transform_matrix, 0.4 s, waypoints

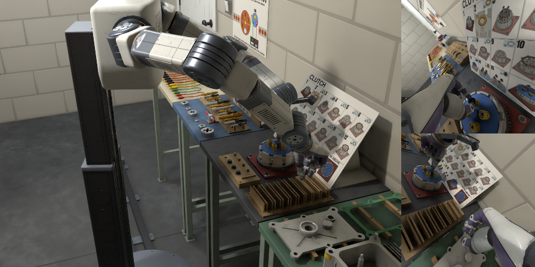R 567 -296 1022, 0 0 -100, 71 70 0, 10, tips 15 34 124, 23 59 125, 6 59 126, -10 40 66, -21 39 59. L 540 41 978, 0 -1 -100, 3 -100 1, 0, tips 15 -36 124, 16 -59 125, 7 -43 72, -10 -40 64, -22 -39 58. Base. Camera 290 -1412 1746, -2 89 -46, 100 1 -2
right matrix: -0.699 0.715 -0.001 0.567 0.715 0.699 -0.001 -0.296 0.000 -0.001 -1.000 1.022; gripper: 0.010; thumb: 0.015 0.034 0.124; index: 0.023 0.059 0.125; middle: 0.006 0.059 0.126; ring: -0.010 0.040 0.066; little: -0.021 0.039 0.059
left matrix: 0.999 0.032 0.000 0.540 0.032 -0.999 -0.009 0.041 0.000 0.009 -1.000 0.978; gripper: 0.000; thumb: 0.015 -0.036 0.124; index: 0.016 -0.059 0.125; middle: 0.007 -0.043 0.072; ring: -0.010 -0.040 0.064; little: -0.022 -0.039 0.058
base: 0.000 0.000 0.000

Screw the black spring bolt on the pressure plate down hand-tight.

right matrix: -0.699 0.715 0.005 0.567 0.715 0.699 0.004 -0.296 -0.001 0.007 -1.000 1.022; thumb: 0.015 0.035 0.124
left matrix: 0.772 -0.636 0.002 0.540 -0.636 -0.772 -0.008 0.040 0.007 0.005 -1.000 0.979; thumb: 0.017 -0.054 0.117; index: 0.019 -0.039 0.118; middle: 0.007 -0.043 0.068; ring: -0.010 -0.040 0.060; little: -0.020 -0.040 0.055
